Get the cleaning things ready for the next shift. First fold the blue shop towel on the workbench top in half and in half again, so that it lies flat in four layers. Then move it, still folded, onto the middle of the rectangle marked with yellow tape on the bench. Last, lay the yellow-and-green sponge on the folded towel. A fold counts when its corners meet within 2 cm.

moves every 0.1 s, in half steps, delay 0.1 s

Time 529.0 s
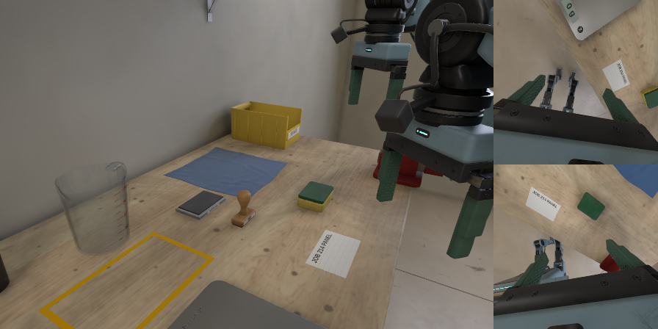C523 R563536413500600500474500597110e617497466 L551552334499600500475500597110e585511266

hold
R500494500e482514513 L500492500e490516500
R502478499e458522527 L501476502e475536504
R500464500e455512526 L501464502e472538509
R498458501e466496518 L500458500498500501500e476530515
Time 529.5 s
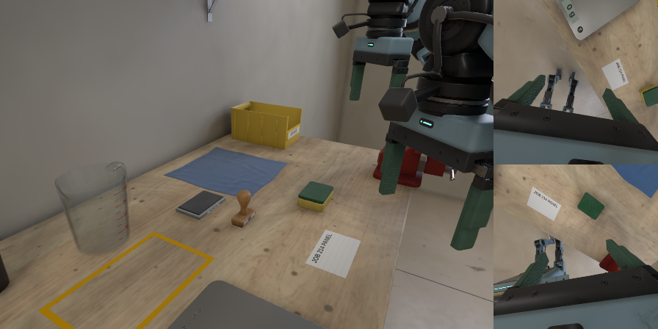C523 R563532413499600499474500597110e612500469 L551548334499600500475500597110e583514266

R500464500500500500500e474486512 L499464498e482526519
R500480500e480492507 L499482498500500500500e486526515
R497496500e485502504 L498498501502500499500e493520508
hold
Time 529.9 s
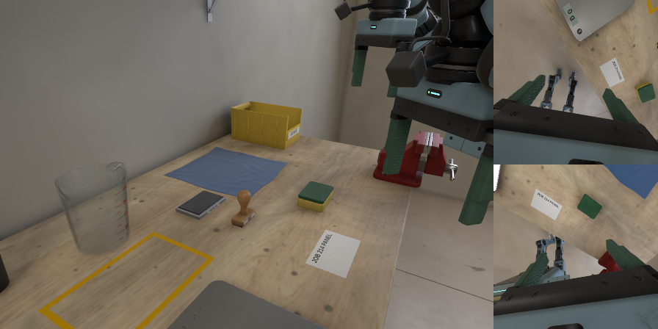C523 R563526413499600499474500597110e606498471 L551542333499600500475500597110e579520270

L500498500
hold
hold
hold
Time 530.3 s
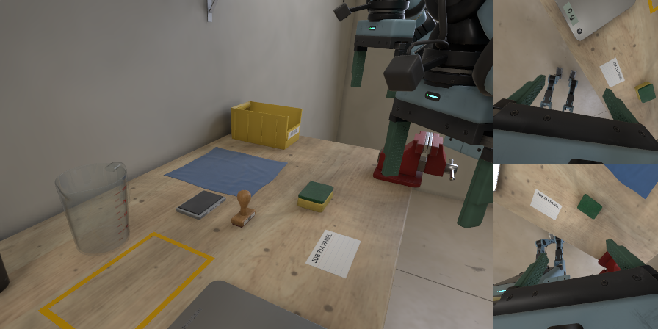C523 R563526413500600499474500597110e605498472 L551542333499600500475500597110e578521270

R497500502500502500500
R495498506498504501500
R490496513497506502500
R486496521495508504500e509510508
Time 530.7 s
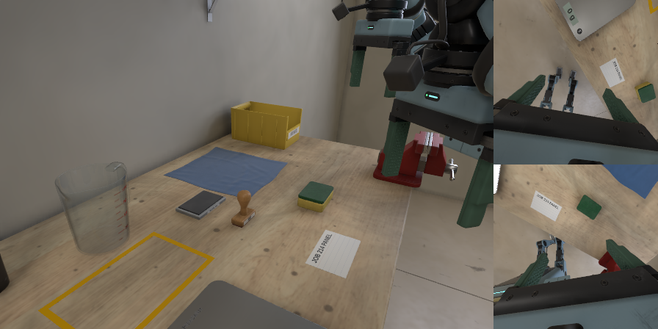C523 R562526414499600499476501597110e605499472 L551542333499600500475500597110e578521270

R480496527492510503500e514512512
R478496531491512504500e512516513
R475496536491516504500e512518513
R471498544489518506500e512524516
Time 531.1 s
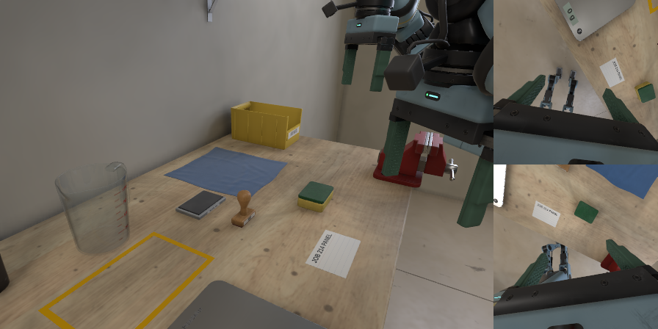C523 R557525420496600493484506599110e608502474 L551542333499600500475500597110e578521270

R467500550489520506500e513528518
R465504556489520506500e510532517
R464508562489522506500e510536517
R464512565486522505500e510538517
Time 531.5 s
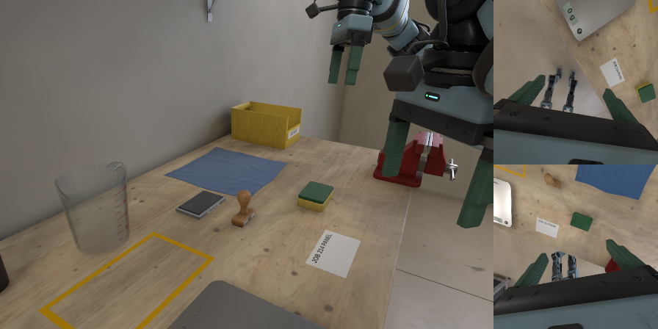C523 R550525432490598485499515599110e610508478 L551542333499600500475500597110e578521270

R463520568487522502500e508540517
R463526570488524501500e501542514
R463534570488524501500e498546514
R460540570487522500500e496544511
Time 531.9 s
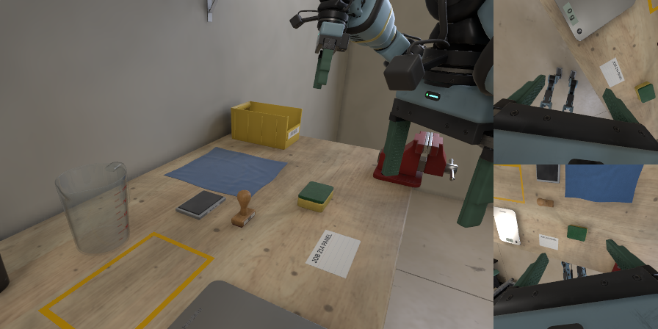C523 R542530447485596477516526595110e611517482 L551542334499600500475500597110e578521270

R460546567489522498500e489546508
R461554562492522496500e484544505
R462556556494518495500e480544503
R461560552495516494500e473544500
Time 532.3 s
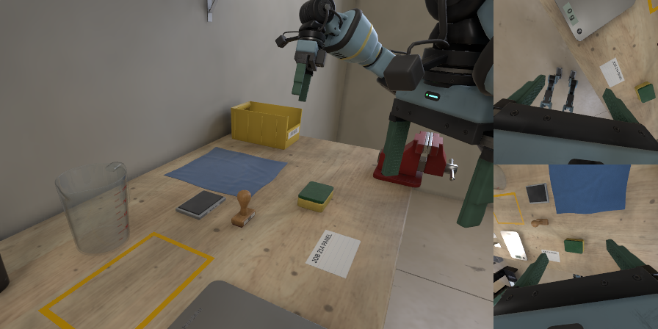C523 R533541461483594471532533589110e609527484 L551542334499600500475500597110e578521270

R459560546498516494500e473534498
R462564539500516493500e471530494
R462560533501514492500e466526491
R463556528503510490500e460526487
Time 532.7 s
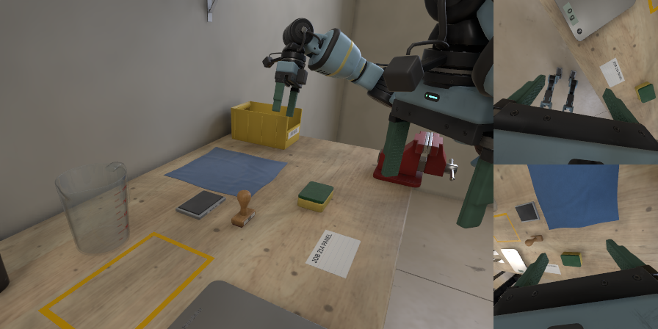C523 R524555471484594471544533583110e603536483 L551542333499600500475500597110e578521270

R464552525506510491500e459522488
R466550521507508490500
R467540520510508490500e458516484
R470534517511506492500
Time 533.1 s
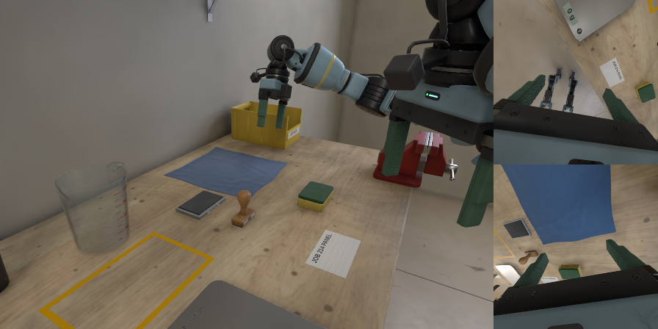C523 R517566476490596475552527581110e594542480 L551542334499600500475500597110e578521270

R473522518512506493500e470494487
R475520516514506492500e476478488
R476512518514506495500e476480488
R480510517514504495500e476486488
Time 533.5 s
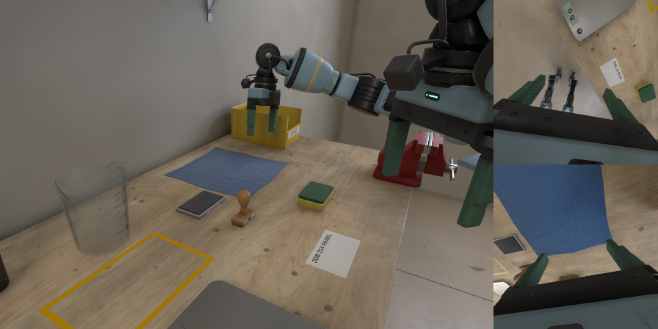C523 R511571480495599484557516581110e586541476 L551542334499600500475500597110e578521270

R485506516514504495500e476490488
R485498516512504496500e480488487
R488498514512504496500e484488489
R492496513510504497500
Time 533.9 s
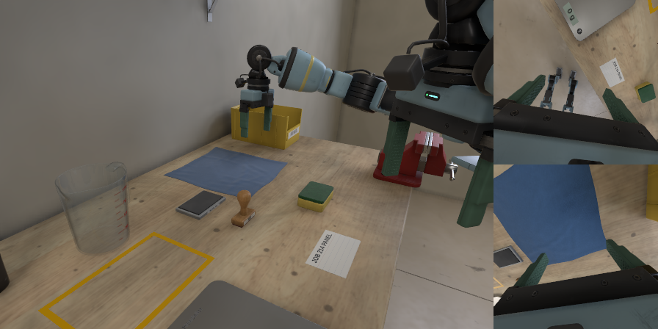C523 R507572484498600493560506580110e581538473 L551542334499600500475500597110e578521270

R494496512509502498500
R494496509506502498500
R496496505504502499500
R498498504
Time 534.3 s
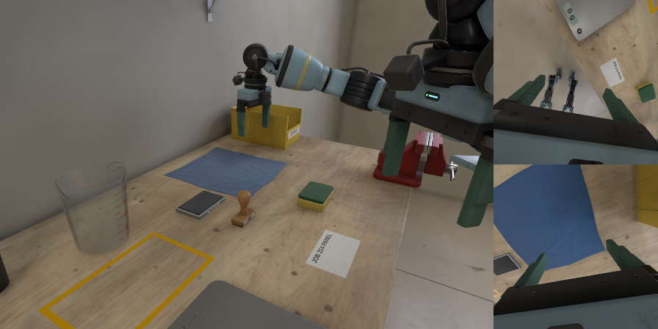C523 R506571486500600499561501579110e579536471 L551542334499600500475500597110e578521270

hold
hold
hold
R498512511500500500488
R498526524500500500464
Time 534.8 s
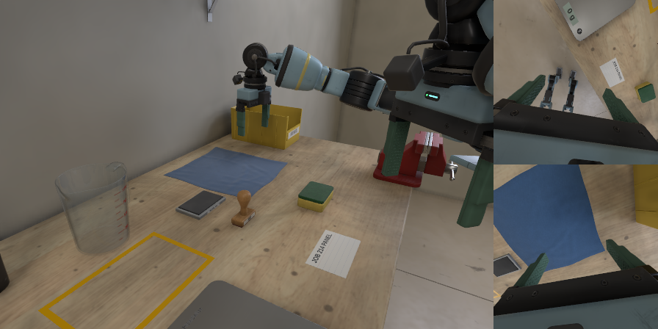C523 R506571486500600500562500579110e578536471 L551542334499600500475500597110e578521270

R497540540498500501500
R496548548497500502461
R497550550
R498546547500500503481
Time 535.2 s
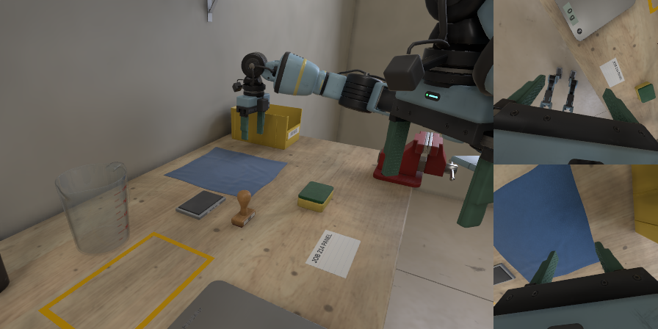C523 R505579494499600498562502579063e577538470 L551542334499600500475500597110e578521270

R498536537500500503500
R498524524
R497512512
R498502504500500500500
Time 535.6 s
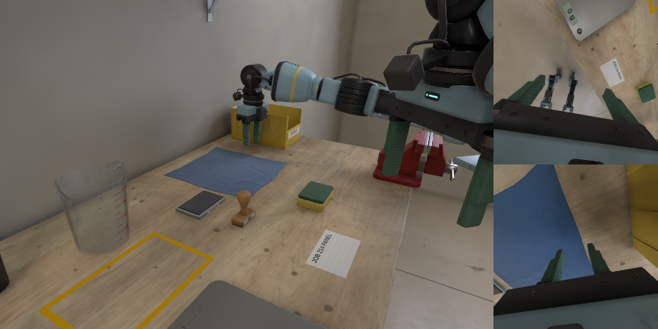C523 R505587502498600497562503579044e573540467 L551542334499600500475500597110e578521270

hold
hold
R500516500
R500534503
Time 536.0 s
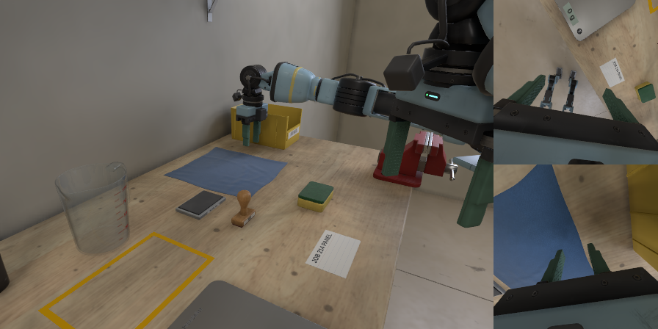C523 R504587503498600497562503579044e572539467 L551542334499600500475500597110e578521270

R500538503
R500534500
R500528500
R501522502
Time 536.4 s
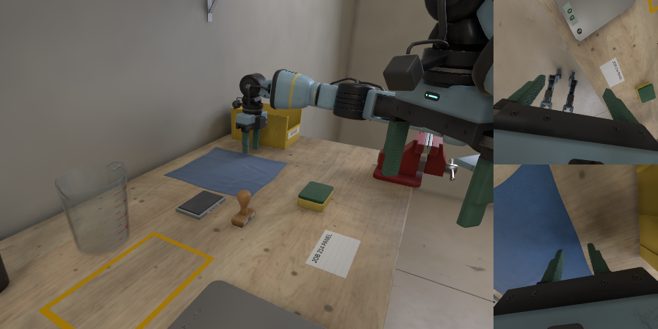C523 R504595503498600497562503579044e573542467 L551542334499600500475500597110e578521270

R500512500
R500504500
hold
hold
R500504500
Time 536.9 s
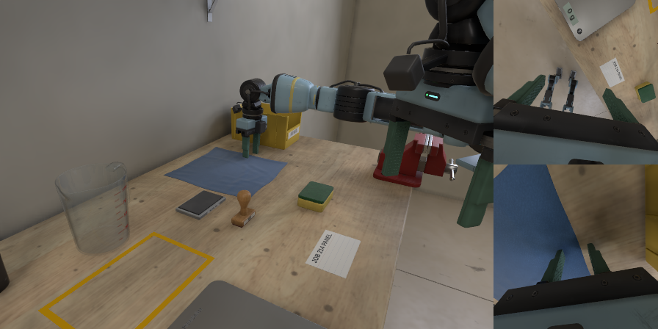C523 R504598503498600497562503579044e573544467 L551542333499600500475500597110e578521270

R500508500
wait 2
R500504500
R500508500
hold
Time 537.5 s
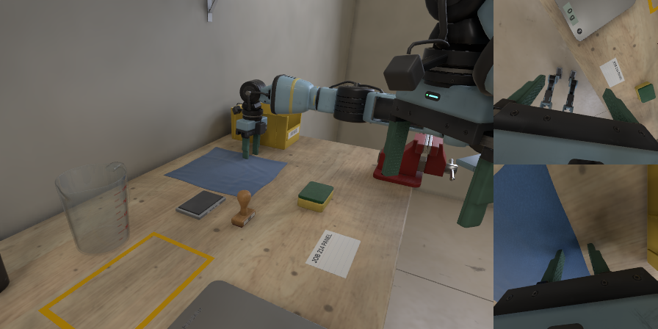C523 R504599503498600497562503579044e573544467 L551542333499600500475500597110e578521270

hold
R498506497500500500491
R495506494500500500482
R494506492
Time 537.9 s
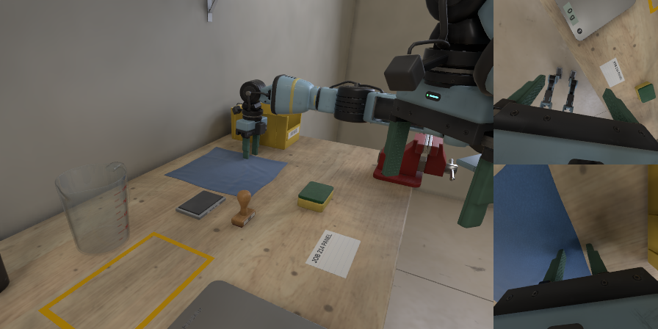C523 R504599502497600498561503579032e573544467 L551542333499600500475500597110e578521270

R495506494499500498490
R494506492
R494506495500500500492
R491506492
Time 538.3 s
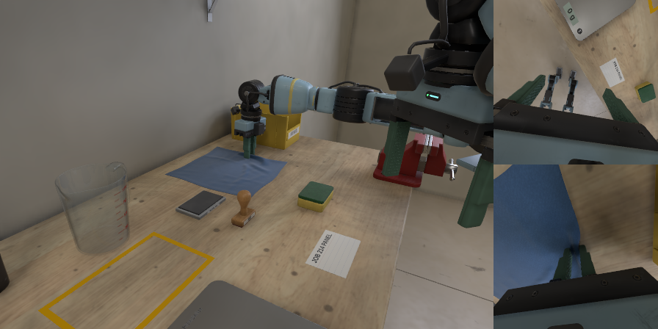C523 R503599501498600497561504579010e572544466 L551542333499600500475500597110e578521270

R494506492502500499495
R494506492
R495506494
hold
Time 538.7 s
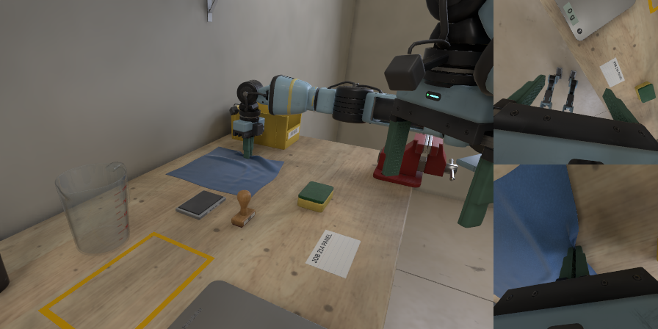C523 R502599500498600498562503579003e572544466 L551542333499600500475500597110e578521270

hold
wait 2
R496482495501500502500
R494458492
R491436484502500503500
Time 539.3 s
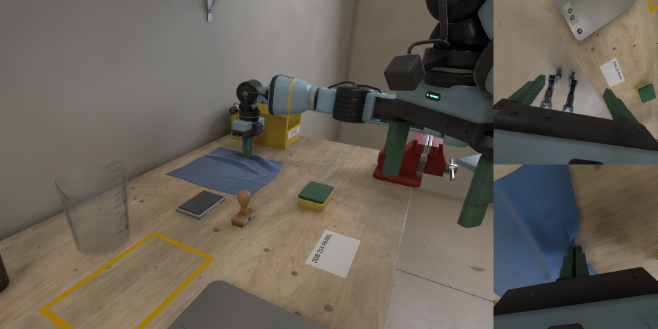C523 R501597499497600498561503579003e572544466 L551542334499600500475500597110e578521270

R489424476
R484424465
R475432454
R470444443499500498500e472470473
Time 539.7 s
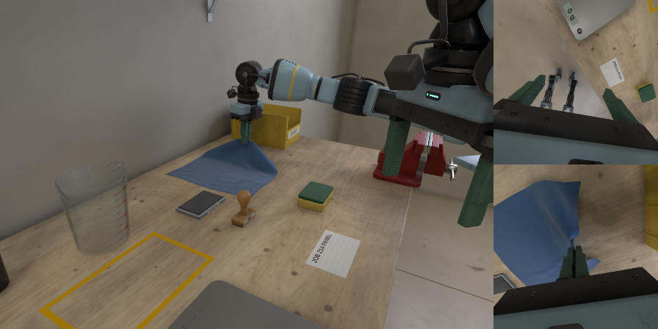C523 R499582494496600499561504579003e572538466 L551542334499600500475500597110e578521270

R466454435e472474469
R462466429e469480466
R459484426
R459504426
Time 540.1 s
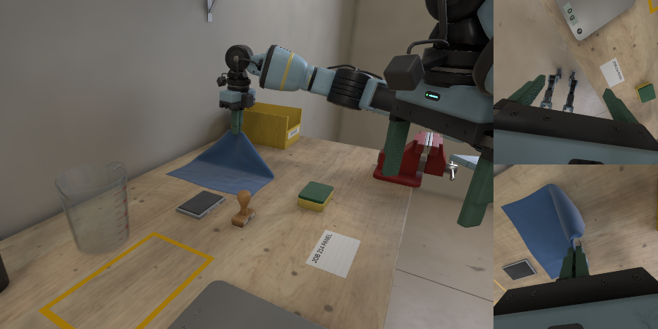C523 R491571480496600498561504579003e565533459 L551542334499600500475500597110e578521270

R462522429
R466538435498500501500
R470546443
R474552452
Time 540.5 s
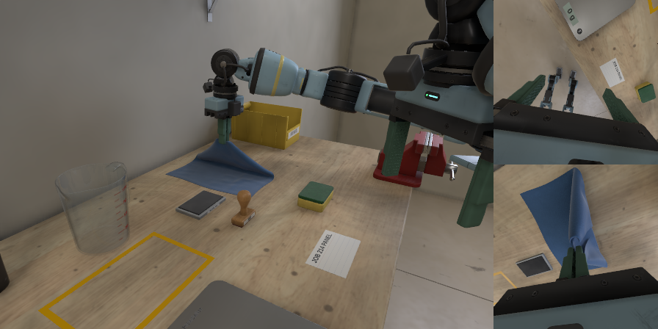C523 R483575464496600498561504579003e560534453 L551542333499600500475500597110e578521270

R479552458
R482544466
R486534475
R493518488
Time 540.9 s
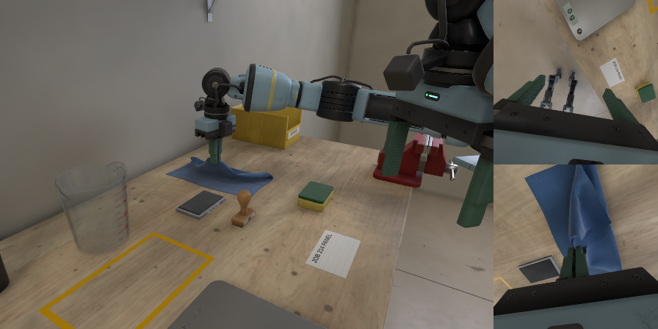C523 R478586455496600498561504579003e556539448 L551542333499600500475500597110e578521270

R498506497
hold
hold
R497510492
R492518486
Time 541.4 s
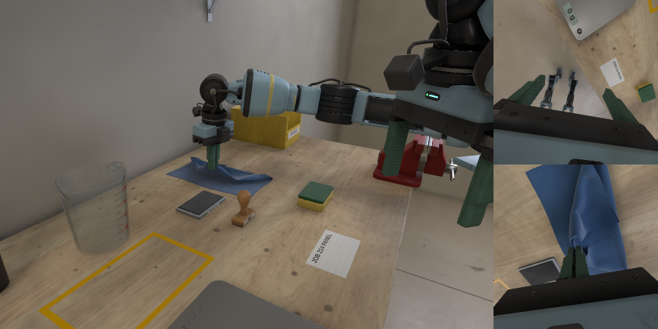C523 R477589453496600498561504579003e556540447 L551542334499600500475500597110e578521270

R490524483501500502500
R490524480
R491522482500500503500
R492518486500500503510
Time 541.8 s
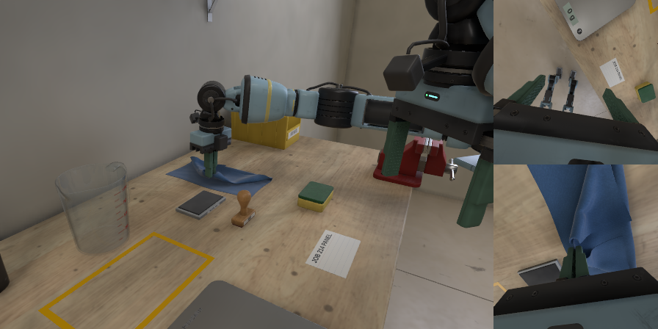C523 R475593450495600498561504579003e555542445 L551542334499600500475500597110e578521270

R494510492501500502509
R498502497500500500500
hold
hold
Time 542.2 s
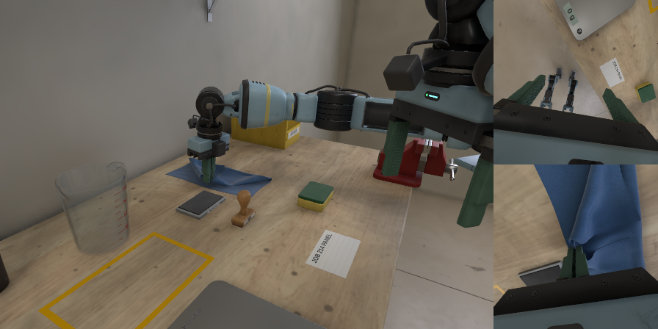C523 R474596448494600498561505579003e554543444 L551542333499600500475500597110e578521270

hold
hold
hold
R500500500500500500512
hold
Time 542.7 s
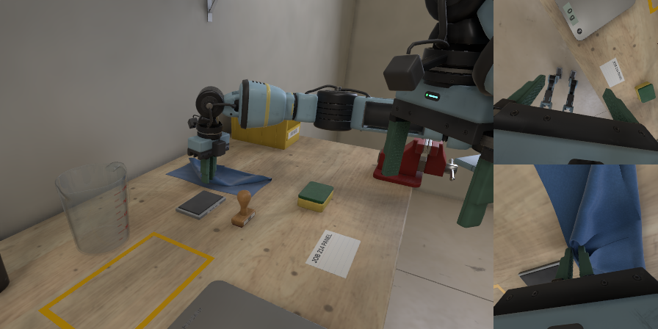C523 R474596448494600498561505579012e554543444 L551542333499600500475500597110e578521270

R499500498
hold
hold
R500500497
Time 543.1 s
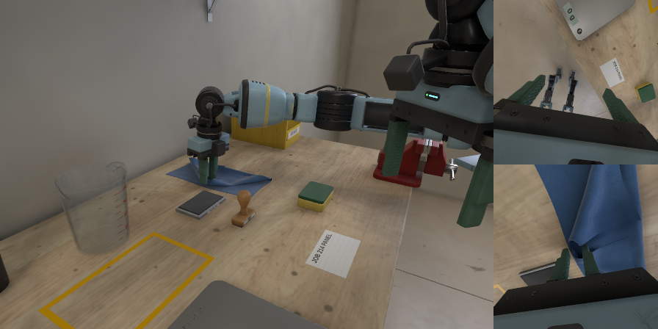C523 R474596447494600498561505579024e554543444 L551542333499600500475500597110e578521270

R498500494
R493494488
R488484477
R487466472
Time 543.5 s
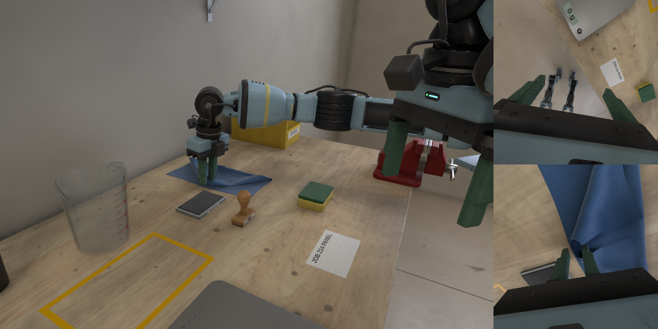C523 R473595446494600498561505579024e553543443 L551542334499600500475500597110e578521270

R488454477500502500503
R498446497500512500500
R509448518502524499504
R518460537502532499500
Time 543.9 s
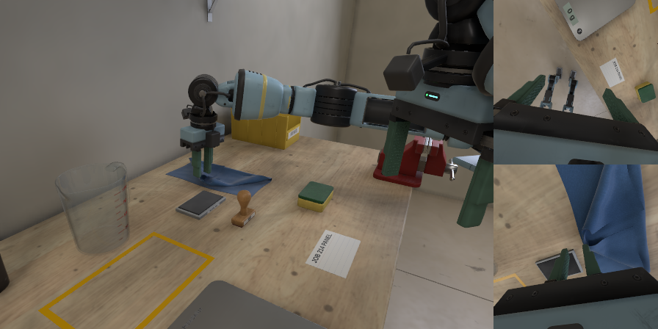C523 R471586442495600498564505576027e551538438 L551542333499600500475500597110e578521270

R522476543502536499503
R523486548502536499500
R522494549502536499500
R520502550503538500500
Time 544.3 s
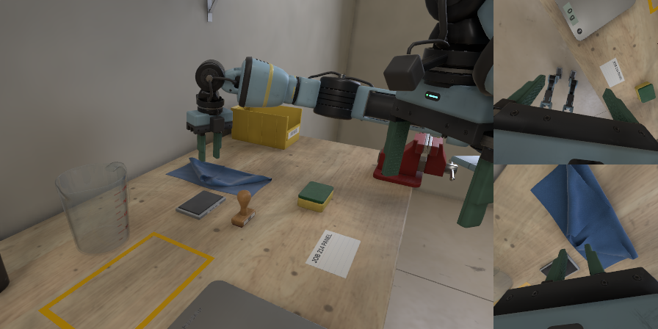C523 R476580451495600501582503558034e554536444 L551542333499600500475500597110e578521270

R517508550506536501500
R516516551506536501500
R513522550507536502503
R513526550507534502500
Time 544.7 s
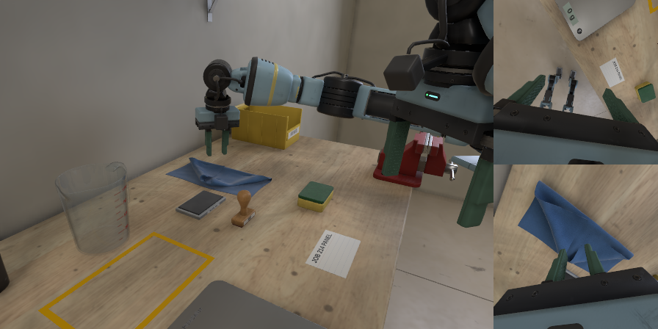C523 R480581462496600505595502532034e558537450 L551542334499600500475500597110e578521270

R510526547507532502500
R508520537505526504500
R505514524504518502500
hold
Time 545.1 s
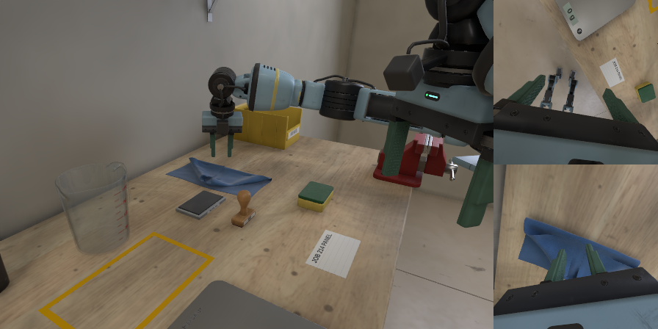C523 R482587472496599511600503509037e560539453 L551542334499600500475500597110e578521270

R500502503
hold
hold
R499514498
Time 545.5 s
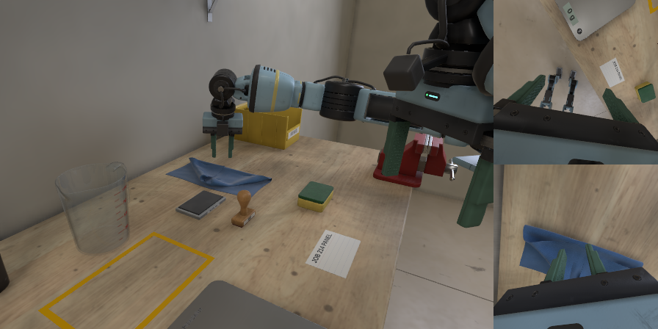C523 R482587473496599512600503505037e560539453 L551542333499600500475500597110e578521270

R498530494
R497536492
R498532497
R499526498
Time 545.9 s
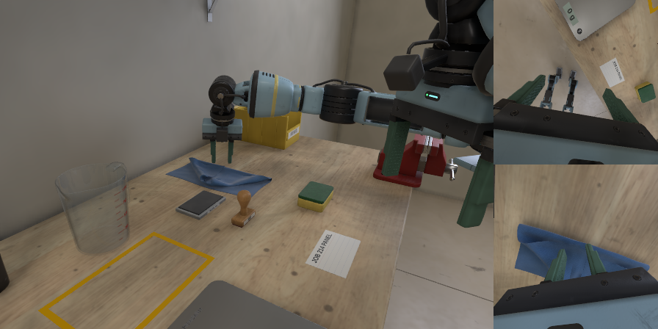C523 R482593473496599512600503505037e560542453 L551542334499600500475500597110e578521270

R500522497
R500512500
hold
R500500500500500500497
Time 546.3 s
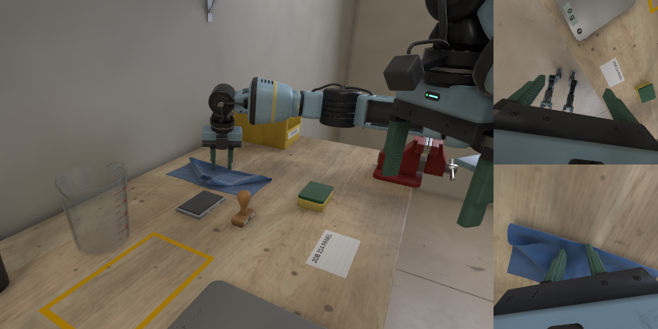C523 R482597472496599512600503506037e560544453 L551542334499600500475500597110e578521270

R499500498500500500508
R500500500
hold
hold
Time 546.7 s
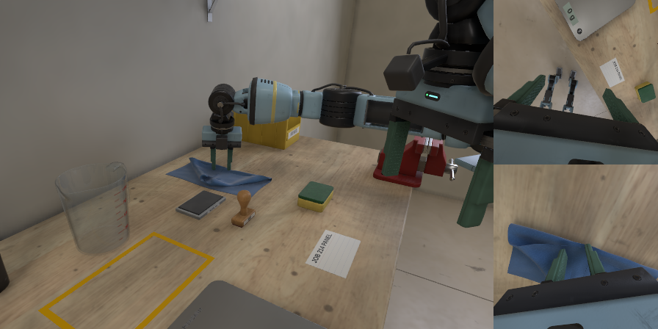C523 R482597472496599512600503506035e560544453 L551542333499600500475500597110e578521270

R497500500501500502492
R494500499501500502490
R492500499500500500490
R492500499500500500490
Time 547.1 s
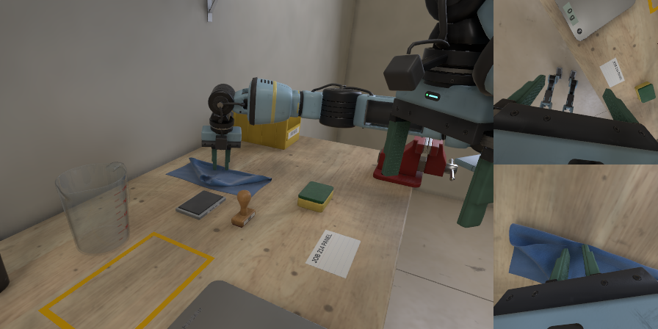C523 R481597472496599512600504506025e559544452 L551542334499600500475500597110e578521270

R492500499
R491500502500500500490
R490500500
R492500499500500500494
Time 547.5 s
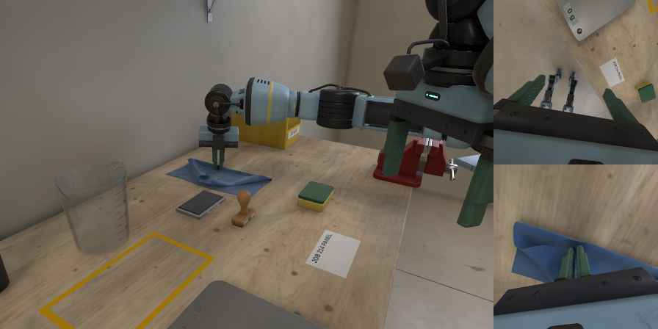C523 R479597472496599512600504505006e557543448 L551542334499600500475500597110e578521270

R493500498
R496500501
hold
hold
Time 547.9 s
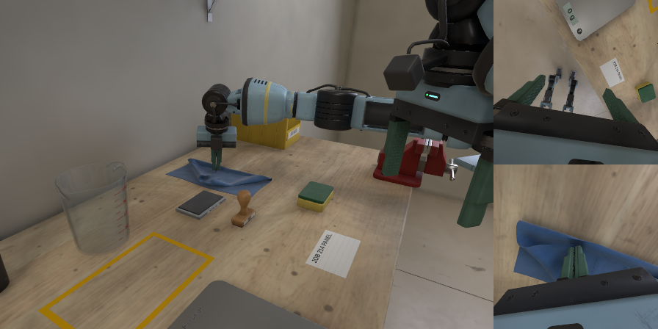C523 R478597472496599512600504506002e554543444 L551542334499600500475500597110e578521270

hold
R494480499498496507500
R488460497498490514500
R478448497500484517500
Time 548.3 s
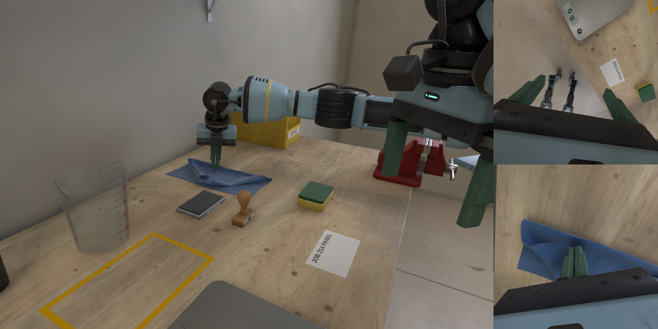C523 R477594472492599511599507508002e555542446 L551542333499600500475500597110e578521270

R469446496504478519500
R464452492510472517500
R464464492516470515500
R461474492518472514500
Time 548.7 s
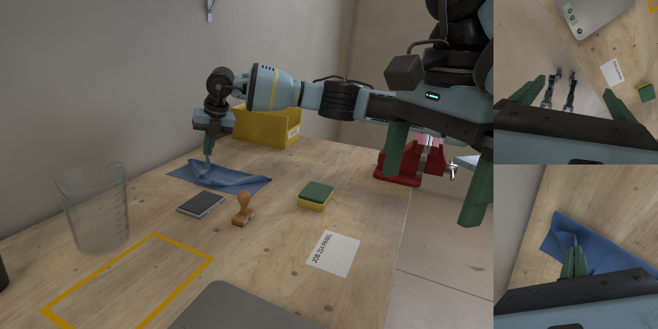C523 R470583470477596514595519526001e558539451 L551542333499600500475500597110e578521270

R464484495520474513500
R464494492521474514500
R467504492521476514500
R469514496522478513500
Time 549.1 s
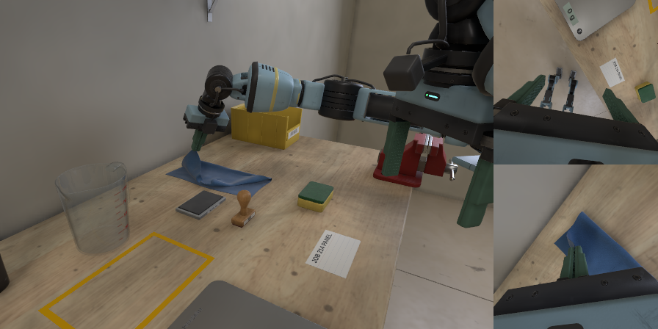C523 R462581469463590522585523548001e558538451 L551542333499600500475500597110e578521270

R466522495522478513500
R465530494522478513500
R467536492521480514500
R475534494517486512500
